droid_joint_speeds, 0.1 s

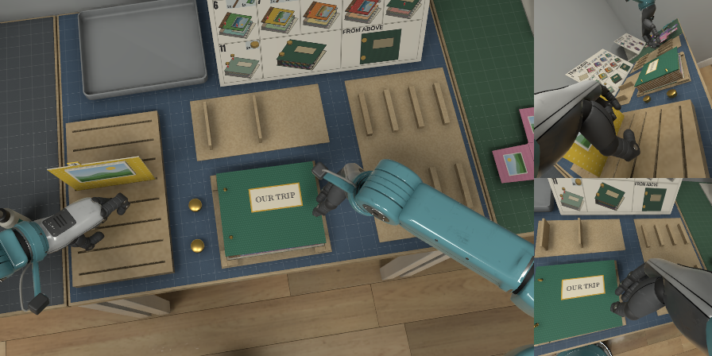R joints 127 68 -119 117 89 -65 95, 485 -269 99, -19 54 -82, 69 -51 -50, 14, tips 15 32 125, 21 61 125, 4 61 126. L joints 104 55 -107 119 69 -20 23, 506 93 82, 12 -32 -94, -57 75 -33, 27, tips 16 -18 107, 16 -77 107, 6 -43 74. Torso joints 208. Base. Camera 275 -143 979, 29 -4 -95, -14 -99 0

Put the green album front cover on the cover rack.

[-0.06, 0.22, 0.01, -0.12, 0.27, -0.03, 0.13, 0.85, 0.000, 0.000, 0.000, 0.000, 0.000, 0.000, 0.000, 0.000, 0.000, 0.00, 0.00, 0.00, 0.00, 0.01, 0.00, -0.01, 0.72, 0.000, 0.000, 0.000, 0.000, 0.000, 0.000, 0.000, 0.000, 0.000, 0.000, 0.000, 0.000, 0.00]
